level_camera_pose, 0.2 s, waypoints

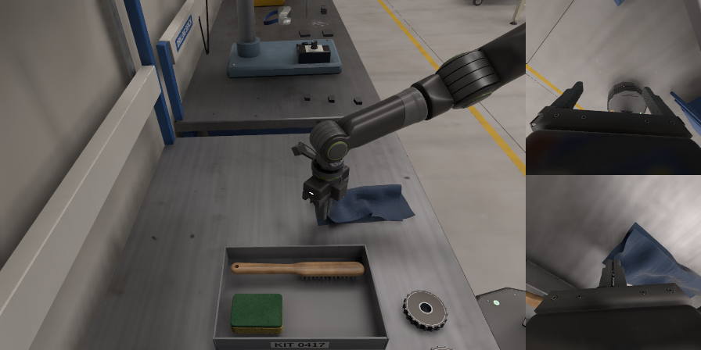R 113 622 587, 0 100 0, 70 0 72, 2. L 596 553 -88, 0 100 0, -69 0 72, 110. Camera 1547, -3 65 76, 100 5 0
R528656397500600500570500572002 L649638228500600500431500572110

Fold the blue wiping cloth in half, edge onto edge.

R528656397500600500570500572000
